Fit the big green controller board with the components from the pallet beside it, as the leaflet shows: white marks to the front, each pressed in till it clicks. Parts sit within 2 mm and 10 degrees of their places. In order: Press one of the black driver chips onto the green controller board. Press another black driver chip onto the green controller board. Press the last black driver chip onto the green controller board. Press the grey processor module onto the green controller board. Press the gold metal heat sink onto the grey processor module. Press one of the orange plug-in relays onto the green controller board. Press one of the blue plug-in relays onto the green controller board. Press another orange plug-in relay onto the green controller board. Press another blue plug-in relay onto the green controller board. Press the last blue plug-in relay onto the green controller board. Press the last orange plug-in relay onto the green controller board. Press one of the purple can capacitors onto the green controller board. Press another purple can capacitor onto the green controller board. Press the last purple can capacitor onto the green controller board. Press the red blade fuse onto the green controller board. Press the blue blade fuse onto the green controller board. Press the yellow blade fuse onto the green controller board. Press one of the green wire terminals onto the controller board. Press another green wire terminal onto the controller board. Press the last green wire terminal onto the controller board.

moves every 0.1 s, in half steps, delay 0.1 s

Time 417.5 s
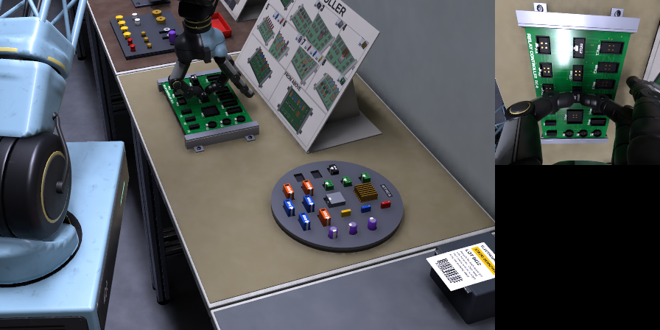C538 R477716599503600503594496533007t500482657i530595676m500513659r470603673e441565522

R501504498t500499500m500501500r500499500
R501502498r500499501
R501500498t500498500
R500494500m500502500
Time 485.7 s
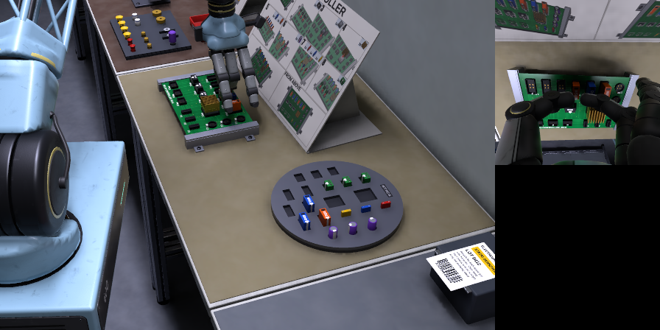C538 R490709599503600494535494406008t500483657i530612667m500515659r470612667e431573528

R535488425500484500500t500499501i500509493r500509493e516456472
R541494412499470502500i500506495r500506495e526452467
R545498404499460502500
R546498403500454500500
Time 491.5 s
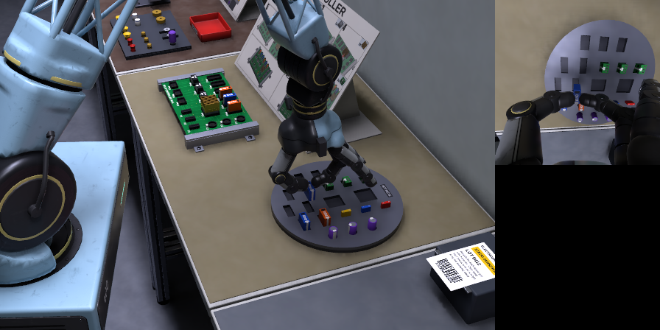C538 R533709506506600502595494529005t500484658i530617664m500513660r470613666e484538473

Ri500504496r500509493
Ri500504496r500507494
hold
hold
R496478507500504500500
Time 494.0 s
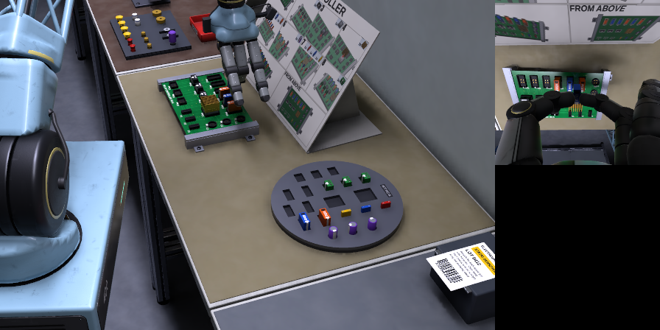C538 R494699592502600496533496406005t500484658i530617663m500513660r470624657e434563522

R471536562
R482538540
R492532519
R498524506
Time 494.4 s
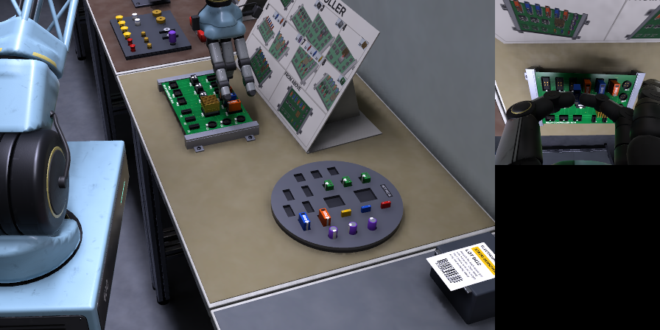C538 R487707606502600496534495406005t500484658i530617663m500513660r470624657e432574529

R500516500
R500508500
hold
hold
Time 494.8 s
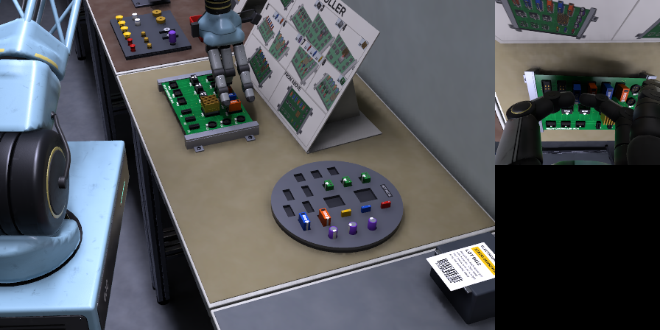C538 R487711608502600496534496406005t500484658i530617663m500513660r470624657e432576530

R501502498
R500504500502498501500
R497506500
R497504500497500500500
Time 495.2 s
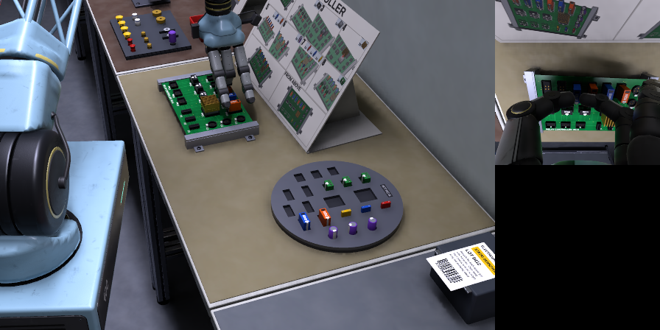C538 R487711608501600497535497406005t500484658i530617663m500513660r470624657e433577530

R500504497
R505504497498500499500
R504506495497500497500
R500506500496500499500
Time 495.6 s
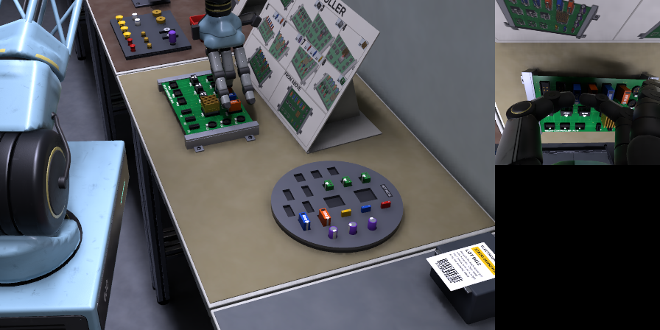C538 R487712607502600495534495406005t500484658i530617663m500513660r470624657e433578531

R499508502
R498510499
Ri500504496r500504496
hold
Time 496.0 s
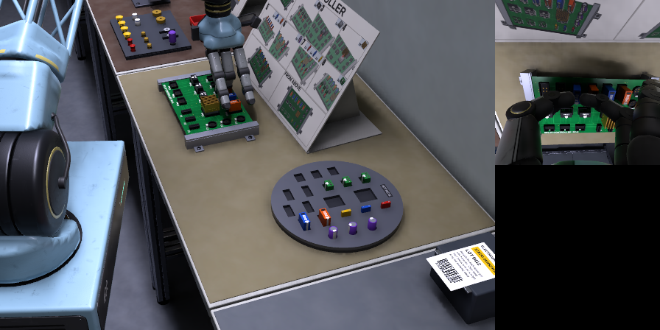C538 R487713607502600494534494406006t500484657i530617663m500513659r470624657e432579532

hold
R500504497t500501499i500503498m500497499r500501499
R500500500t500500501i500501499m500499500r500499501
Rt500499500m500501500
R498498499
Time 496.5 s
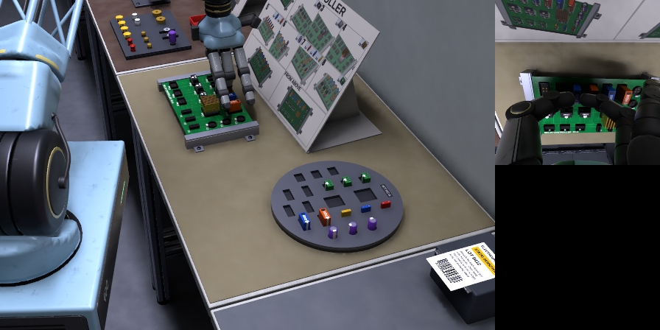C538 R487713607502600494534493406006t500484657i530617664m500513659r470624657e432579532

R498494499
R500488500
R501480498i500504497m500501500
R502476494i500506495
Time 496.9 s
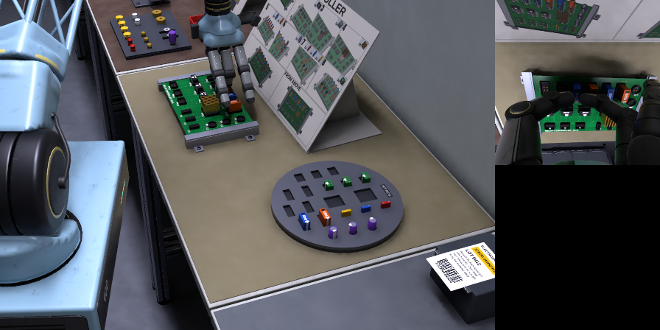C538 R487711607502600494534493406007t500483657i530617663m500514659r470624657e432579531

R510478472500498500500i500506495m500501501
R521486444500496500500m500501501
R529490420500486500500i500503498
R535494404500474500500e514446465
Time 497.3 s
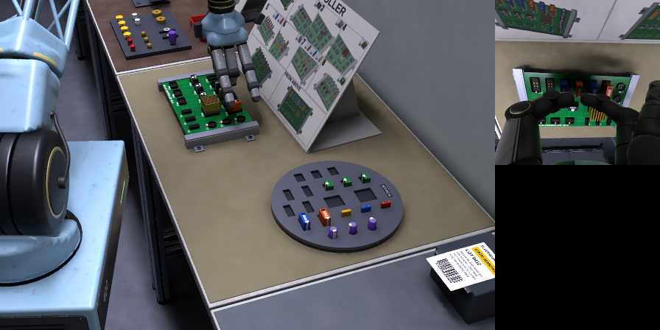C538 R490708599502600494537494407009t500483657i530623658m500515660r470624657e433573528

R539496399498464499500e522446461
R539496399498460499500e533446458
R539496399499454502500i500501499e542446454
R537498398499450502500e546448452
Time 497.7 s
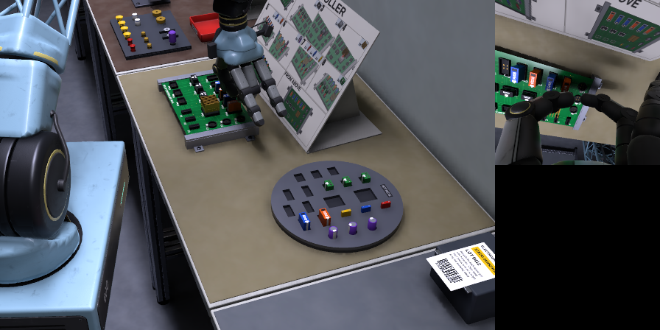C538 R498707578504600495561494421009t500483657i530623658m500515660r470624657e438560519

R539498399498448499500e551452449
R539500399498446499500i500502498e554454446
R539500399499444502500e558458444
R537500398499444502500
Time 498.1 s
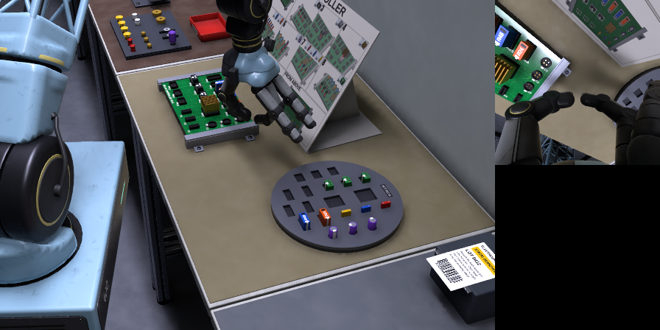C538 R508707553506600497590493457009t500483657i530623659m500515660r470624657e452547504

R537502398500444500500
R537502398500446500500
R539500402499450502500
R538502403499454502500
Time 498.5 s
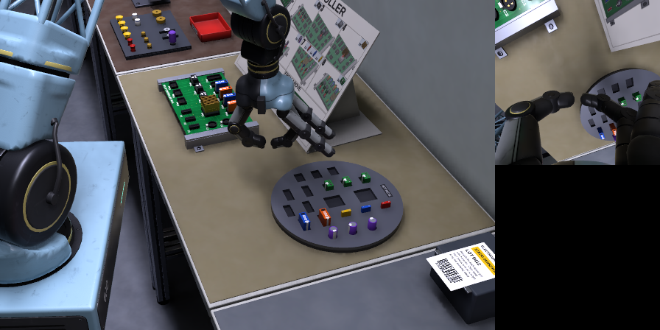C538 R515708534507600500599493492009t500483657i530623659m500515660r470624657e463541494

R536504405499458502500
R535504404500462500500
R535504404500470500500
R533508405499476502500
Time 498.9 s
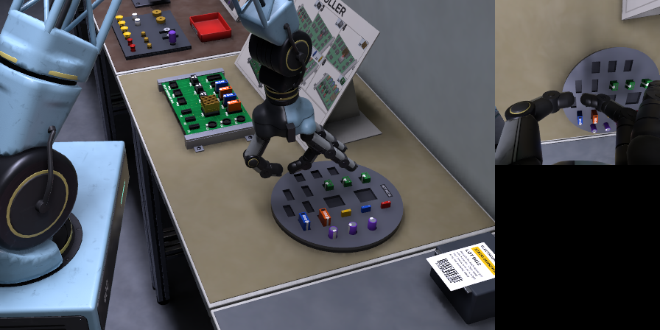C538 R522708514506600502597493523009t500483657i530623659m500515660r470624657e475537480

R532512419499486502500
R524516434
R515518455
R509518471
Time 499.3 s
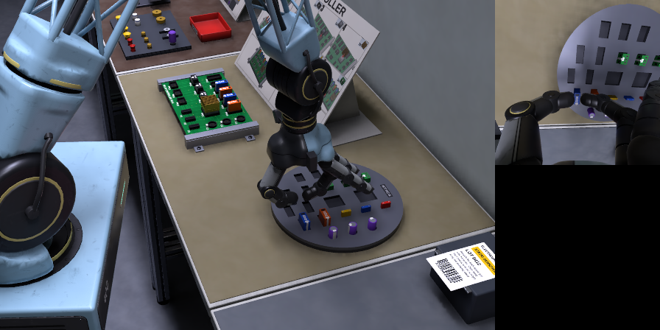C538 R528711497506600502595494532009t500483657i530623659m500515660r470624657e485536469

R506514487
R504510495
R500506500
R500502500
